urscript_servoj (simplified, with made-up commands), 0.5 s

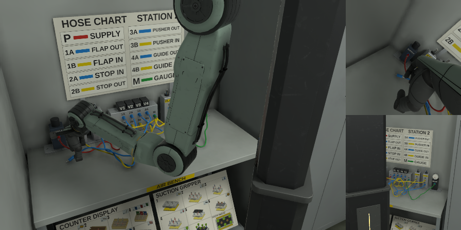R joints 11 5 98 -19 -70 31, 598 -142 67, 2 0 -100, 76 -65 2, 25, tips 22 25 128, 22 86 131, 8 53 90, -13 49 80. Torso joints 761. Base. Camera -57 642 733, 28 -84 -46, -95 -32 0
servoj([0.1851, 0.0897, 1.7095, -0.3250, -1.2193, 0.5447])
rq_move(199)
set_thumb([0.022, 0.025, 0.128])
set_index([0.022, 0.086, 0.131])
set_middle([0.008, 0.053, 0.090])
set_ring([-0.013, 0.049, 0.080])
set_torso([0.761])
set_base([0.000, 0.000, 0.0000])

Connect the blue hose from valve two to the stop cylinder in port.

servoj([0.0962, 0.1862, 1.5291, -0.5605, -1.2992, 0.7418])
rq_move(222)
set_thumb([0.022, 0.030, 0.128])
set_index([0.023, 0.076, 0.131])
set_base([0.000, 0.000, 0.0001])
